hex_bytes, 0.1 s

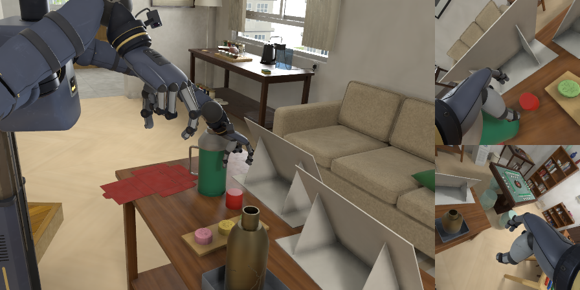R -76 228 636, 0 100 0, 90 0 -44, 65, tips 15 7 124, 24 86 126, 6 86 126, -10 40 66, -22 39 60. L 97 576 1244, -1 100 0, -90 -1 -44, 82, tips 15 2 124, 24 -95 125, 6 -95 125, -10 -40 66, -21 -39 60. Camera 749, 2 38 93, 100 -5 0

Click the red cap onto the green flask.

80080080080080080054C8008008008008008008008008008008008008008008008178028F280181778E264800800800800800800800800800800800800800800800
